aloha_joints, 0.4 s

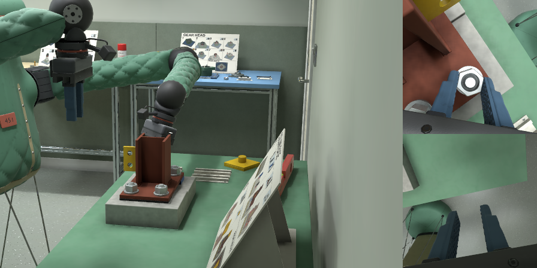R joints 125 71 -99 103 -73 111 26, 658 -520 335, 0 0 -100, 14 -99 0, 28. L joints 100 28 -96 108 -65 72 -53, 648 -88 99, -23 -29 -93, -78 63 0, 30. Torso joints 552. Camera 1267 -1612 602, -28 93 -24, 96 29 2
[1.754, 0.482, -1.679, 1.882, -1.128, 1.249, -0.923, 0.27, 2.186, 1.243, -1.722, 1.793, -1.280, 1.941, 0.446, 0.25, 0.552]

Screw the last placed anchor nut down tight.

[1.751, 0.479, -1.679, 1.877, -1.126, 1.254, -0.939, 0.39, 2.186, 1.243, -1.722, 1.792, -1.280, 1.940, 0.445, 0.25, 0.552]
